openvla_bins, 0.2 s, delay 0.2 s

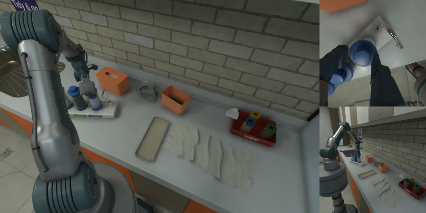R -400 -88 980, -1 65 76, 50 66 -56, 59. Base. Camera 901, 1 -65 -76

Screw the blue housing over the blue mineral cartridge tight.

128 128 129 129 128 127 111 128 128 128
